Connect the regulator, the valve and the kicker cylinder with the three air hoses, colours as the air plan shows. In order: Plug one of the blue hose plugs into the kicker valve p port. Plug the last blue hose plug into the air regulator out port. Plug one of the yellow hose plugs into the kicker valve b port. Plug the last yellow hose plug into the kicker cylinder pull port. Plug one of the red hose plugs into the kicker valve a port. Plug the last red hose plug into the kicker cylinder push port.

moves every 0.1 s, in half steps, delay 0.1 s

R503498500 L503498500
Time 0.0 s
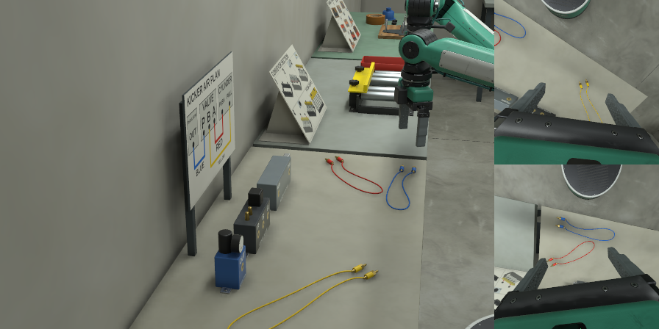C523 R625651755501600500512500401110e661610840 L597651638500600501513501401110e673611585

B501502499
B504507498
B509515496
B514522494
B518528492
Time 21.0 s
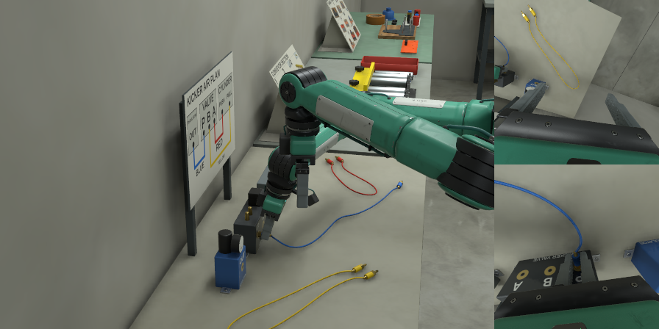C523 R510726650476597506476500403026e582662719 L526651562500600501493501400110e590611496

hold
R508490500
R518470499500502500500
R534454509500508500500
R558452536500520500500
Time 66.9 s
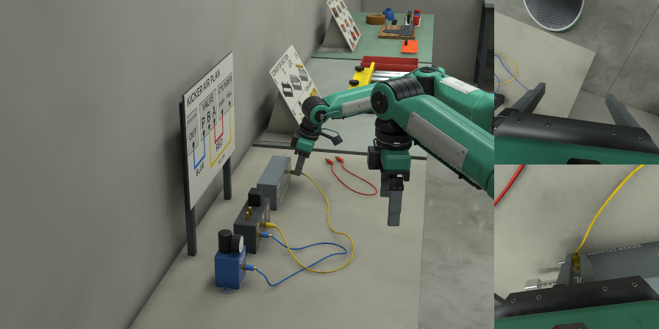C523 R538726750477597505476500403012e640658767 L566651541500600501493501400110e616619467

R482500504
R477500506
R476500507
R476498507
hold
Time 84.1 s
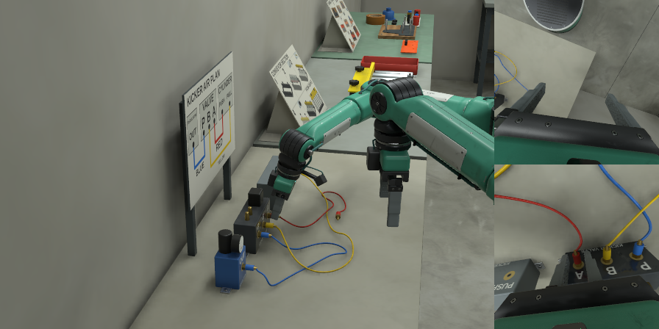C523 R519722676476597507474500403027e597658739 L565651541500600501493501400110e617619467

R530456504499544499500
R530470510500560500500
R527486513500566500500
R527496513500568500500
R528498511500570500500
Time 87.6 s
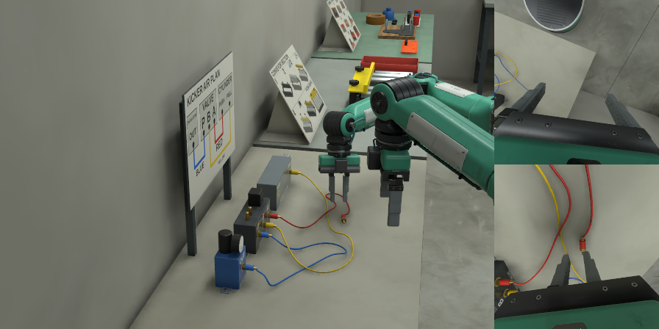C523 R564723692498597475600500495024e636663765 L565651542500600501493501400110e617619467

R506508500500514500500
hold
hold
hold
hold
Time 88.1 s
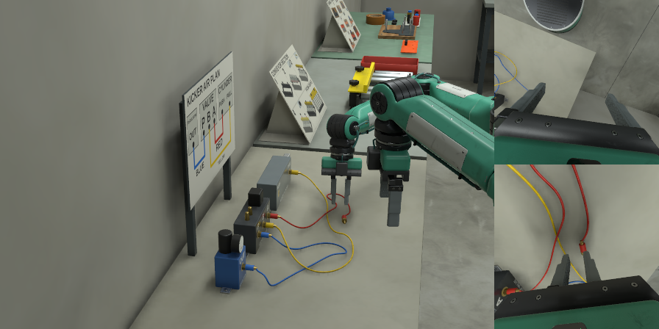C523 R564724692497597475599500488024e637663766 L565651542500600501493501400110e617619467

hold
hold
hold
hold
hold
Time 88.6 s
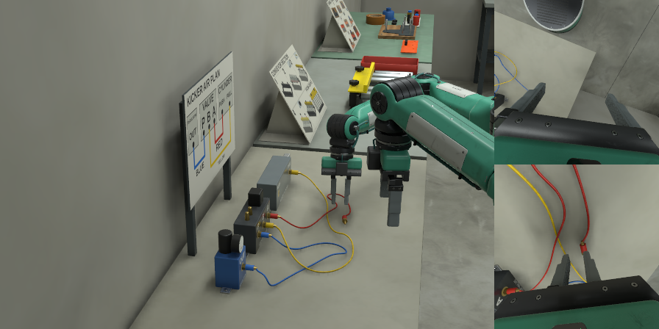C523 R564724692497597475599500489024e637663766 L565651542500600501493501400110e617619467

hold
hold
hold
hold
hold
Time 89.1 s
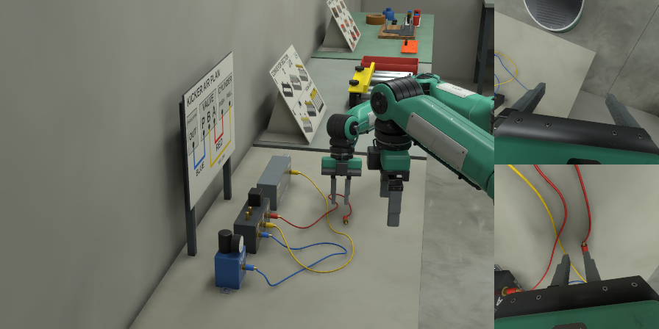C523 R564724692497597475599500489024e637663766 L565651542500600501493501400110e617619467

hold
hold
hold
hold
hold
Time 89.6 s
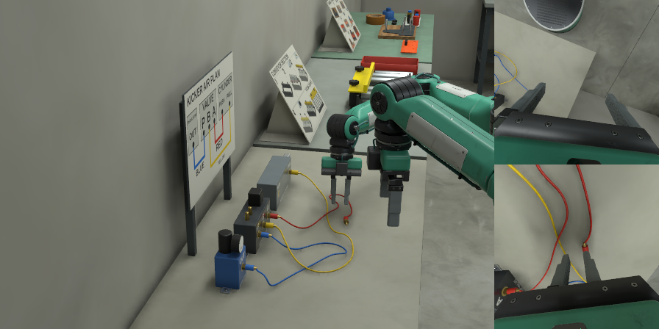C523 R564724692497597475599500489024e637663766 L565651542500600501493501400110e617619467

R504498499499500501504
R511498486499498501500
R521498473500494500508
R523498469500492500500
R518498473500494500500
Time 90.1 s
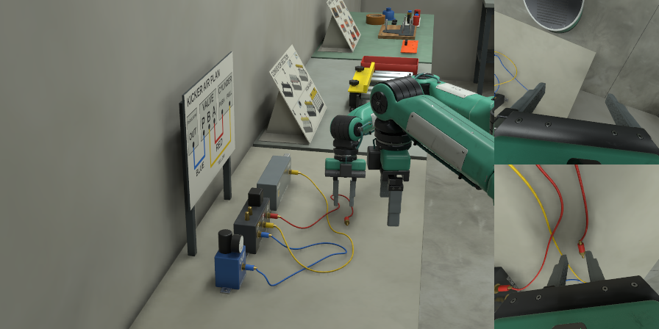C523 R567724688498597474600500492032e636664766 L565651541500600501493501400110e617619467

R513498484
hold
hold
hold
hold
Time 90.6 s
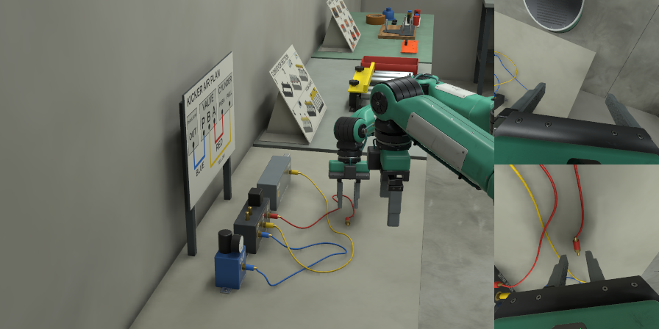C523 R569724686498597474600500493032e636664765 L565651542500600501493501400110e617619467

hold
hold
hold
hold
hold
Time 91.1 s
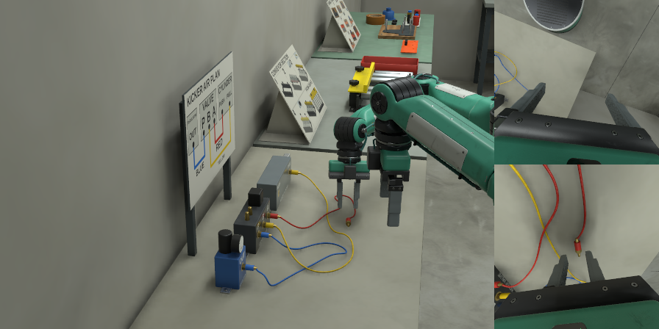C523 R569724686498597474600500493032e636664765 L565651541500600501493501400110e617619467

R506510494500504500510
R510524493500508500500
R513536490500510500500
R513540490500512500500
R509534494
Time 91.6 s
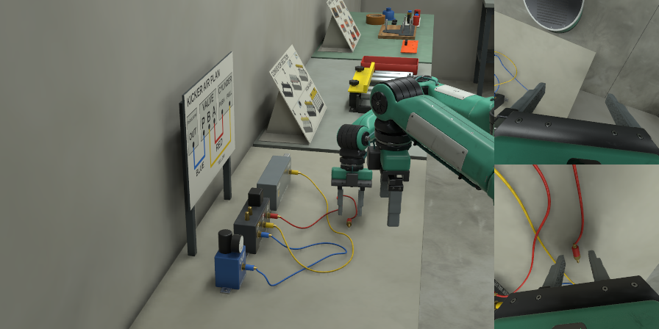C523 R571731684496597475599500486042e636666765 L565651541500600501493501400110e617619467

R504524499
R503512500
hold
hold
R501498499500500500460
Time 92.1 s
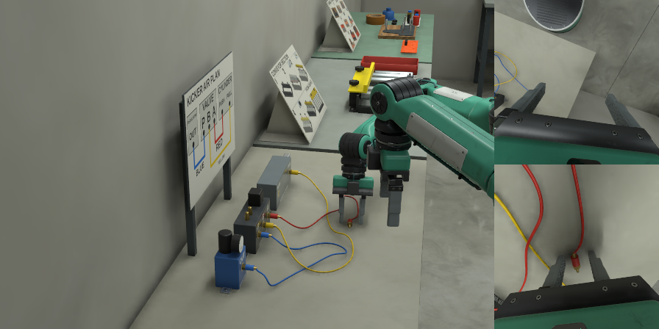C523 R571735684496597474599500485040e636667765 L565651541500600501493501400110e617619467

R501498499500500500460
R500498500500500500470
hold
R503494500
R503474500
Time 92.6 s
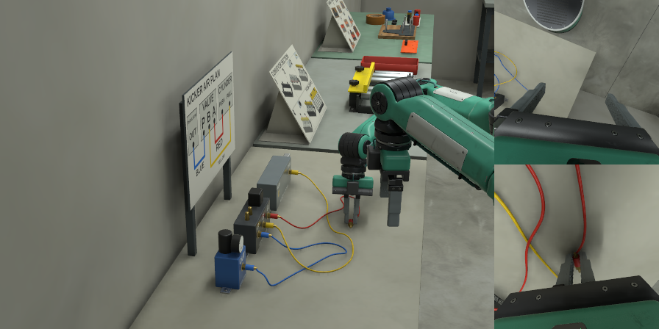C523 R571734684496597474599500485012e636667765 L565651541500600501493501400110e617619467

R503454500
R503448500
R501454499
R501474499
hold
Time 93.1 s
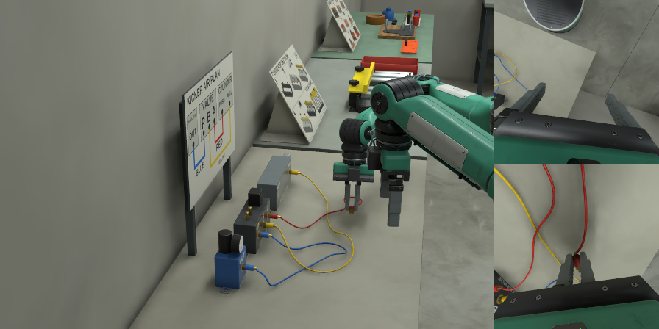C523 R571724684496597474599500485012e637665766 L565651541500600501493501400110e617619467

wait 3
R503498500
hold
hold
R500494500500488500500e493492499
R497490503500474500500
R496488507500460500500
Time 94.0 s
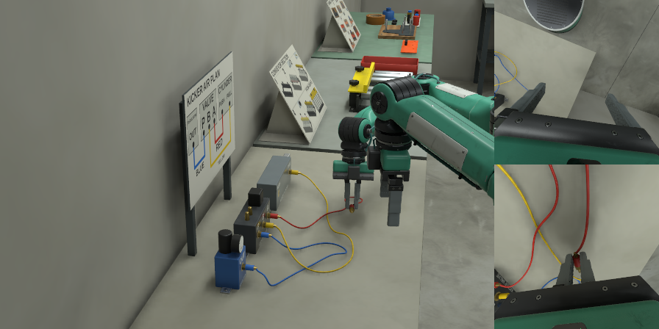C523 R571723684499597474600500495012e636663765 L565651542500600501493501400110e617619467

R494484508500448500500
R493480510501438501500
R491482511501432501500
R489484511500430500500
R490486513501430501500
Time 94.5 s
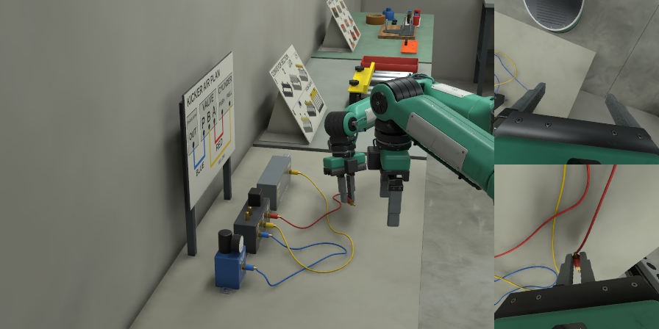C523 R568718687515597478582500558012e629663763 L565651541500600501493501400110e617619467

R490490513501430501500e462490481
R489494514501430501500
R489496514501430501500
R489498514501430501500
R487498516501430501500
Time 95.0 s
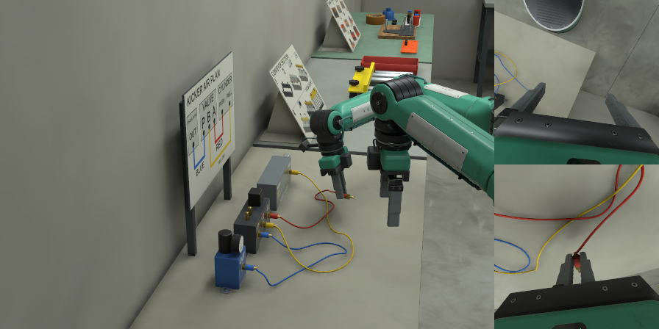C523 R564717691524597491533501594012e621662758 L565651541500600501493501400110e617619467

R487498516501430501500
R487498516501430501500
R486498514501430501500
R486498514501430501500e479490487
R486498514500430500500
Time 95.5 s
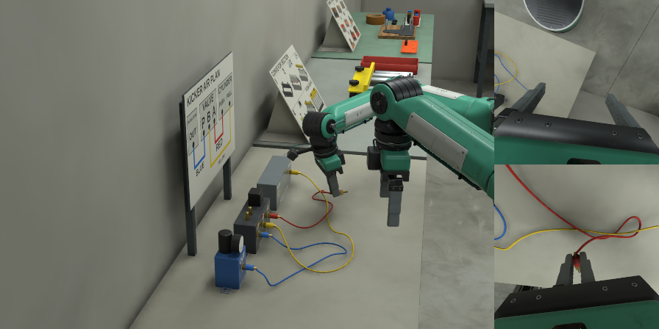C523 R560717695523597508466500594012e615661755 L565651541500600501493501400110e617620467

R484498516500430500500
R484498516501430501500
R483498514501430501500
R482498513501430501500
R482498513500430500500
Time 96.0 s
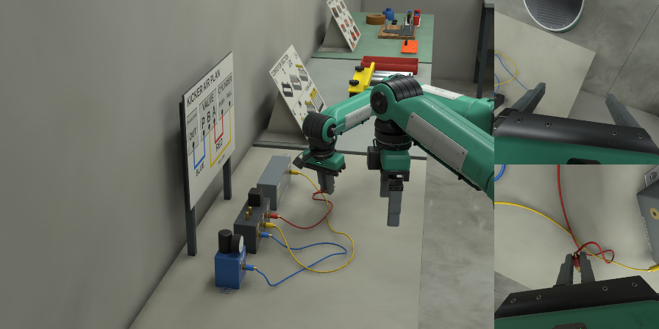C523 R555717699513597521415500552012e613661754 L565651541500600501493501400110e617620468

R482498513500430500500e504490504
R482498513499430501500
R483498511500430503500
R483500511501430501500
R482498510500430500500
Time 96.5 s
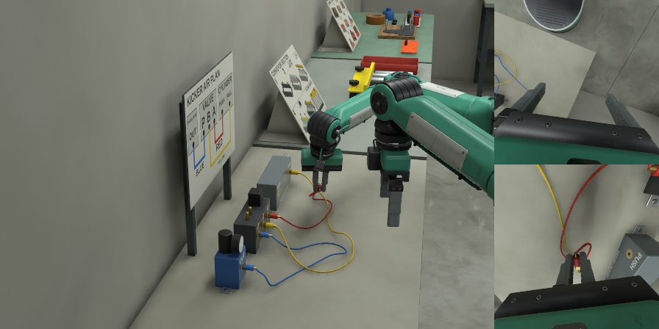C523 R549717703495597524402500480012e616659756 L565651541500600501493501400110e617619467

R482498510500430500500
R484498510500430500500
R483498508501430501500
R483498508501430501500
R483500508500430500500e516496510
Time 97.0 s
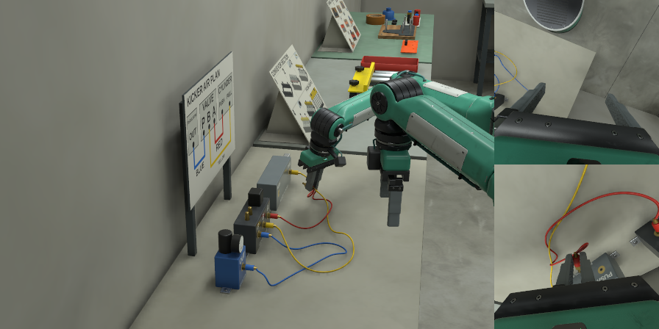C523 R543717705481597515437500423012e622660759 L565651541500600501493501400110e617619467

R480504508500432500500e511498509
R475516508500440500500e507506504
R470528510500452500500e494508497
R472530508501472501500e487508493
R480528506e487512493
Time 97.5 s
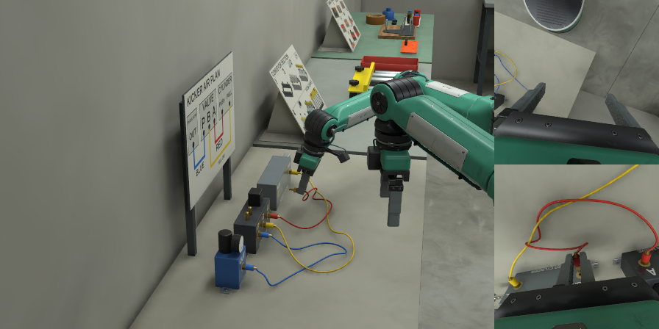C523 R536723708477597506474500403012e623660760 L565651542500600501493501400110e617619467

R492514503
R499502501
hold
hold
hold
R499498501
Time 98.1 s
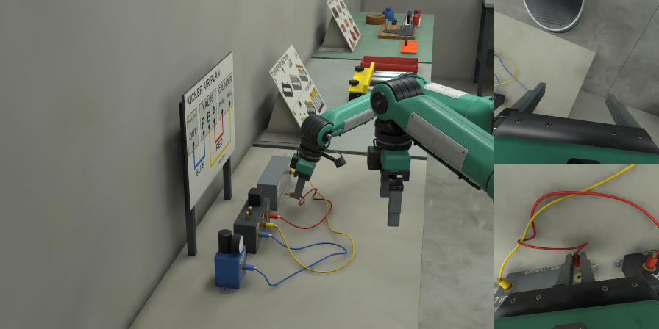C523 R535725708476597506475500403012e622661759 L565651541500600501493501400110e617619467

R493498504
R491498506
R494498506
R494498506500500500500
R493498504
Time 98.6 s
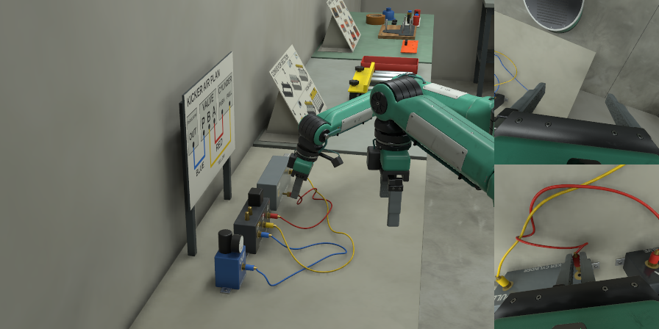C523 R533725709476597506475500403012e622662759 L565651541500600501493501400110e617619467

R493498504
R492498503
R492498503
R492498503
R492498503
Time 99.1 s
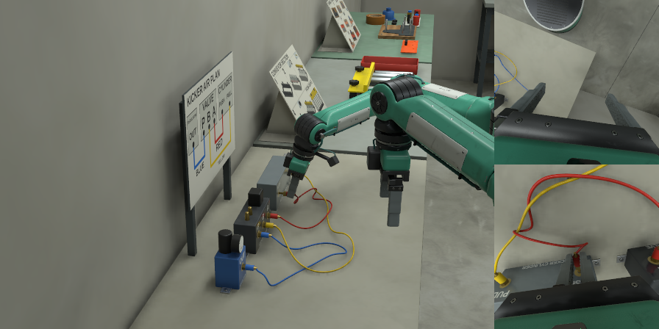C523 R530726710477597506475500403012e620662758 L565651541500600501493501400110e617619467

R490496504500500500500
R487498504
R486498506
R487498504
R483498506
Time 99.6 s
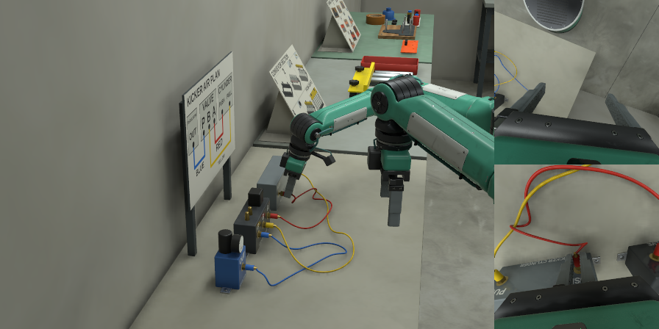C523 R528726711478597506475500403012e618662757 L566651541500600501493501400110e617619467

R480498506
R479498507
hold
R486498506
hold
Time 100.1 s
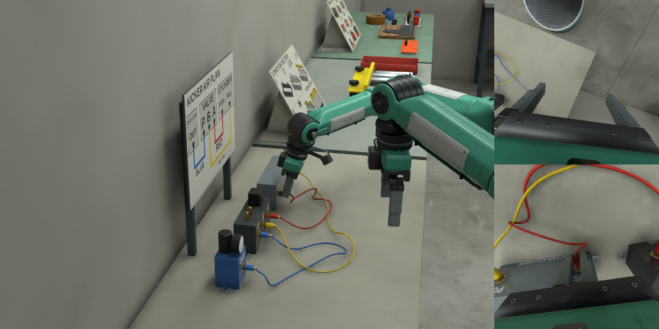C523 R527726711479598506475500403012e617662756 L566651541500600501493501400110e617619467

hold
R494498503
R501498501
R504498499
R507498499
hold
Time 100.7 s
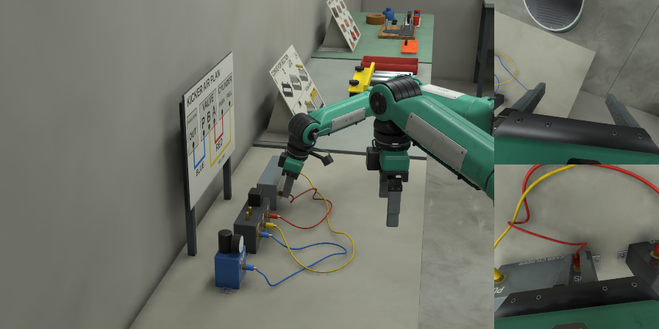C523 R527726711477597506475500403012e618662757 L565651542500600501493501400110e617619467

hold
R504496499
hold
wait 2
R504496499500500500514
hold
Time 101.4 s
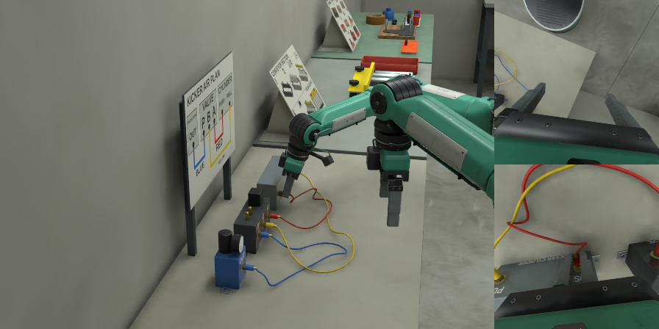C523 R527726711477597506475500403012e619662757 L565651541500600501493501400110e617619467

hold
hold
R503492500
R510476499
R520456497
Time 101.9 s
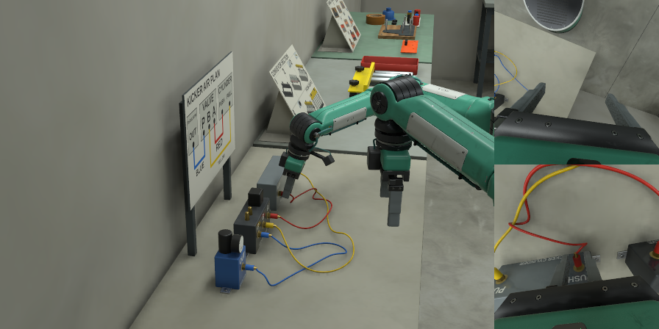C523 R527724711477597506475500403026e619661758 L565651542500600501493501400110e617619467

R527434493500500500503
R537418492500500500507
R551414486
R561416485500500500505
R559428486
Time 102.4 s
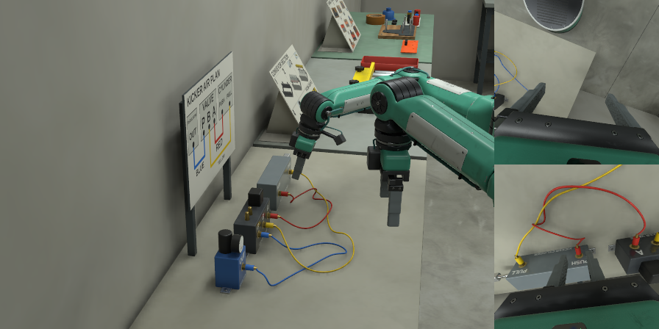C523 R537704709476597506475500403038e626655761 L565651541500600501493501400110e617619467

R550444487
R537462489
R523476494
R511490497
R504496499
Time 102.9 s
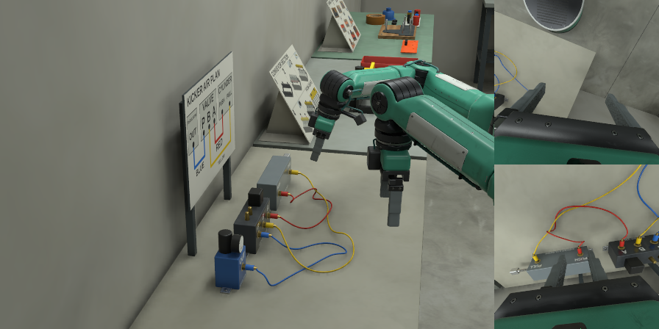C523 R547693706476597506475500403038e630653763 L565651541500600501493501400110e617619467

hold
hold
hold
hold
R501498499
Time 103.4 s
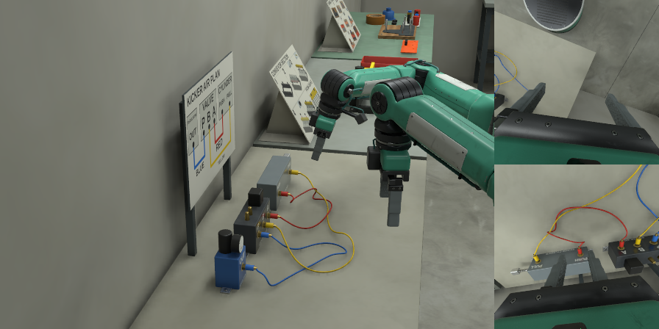C523 R548693706477597506475500403038e630653763 L565651542500600501493501400110e617619467

hold
R501498499
hold
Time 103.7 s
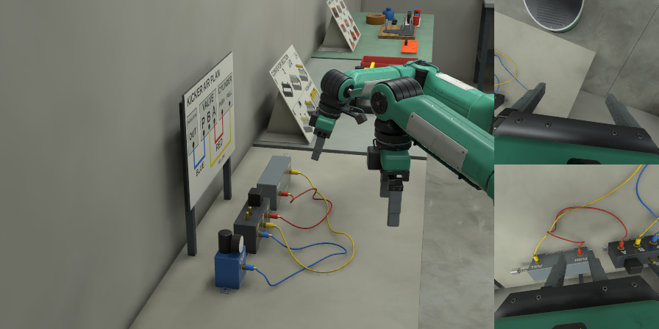C523 R547693706477597506475500403038e630653763 L565651541500600501493501400110e617619467

hold
hold
hold
hold
hold
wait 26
done
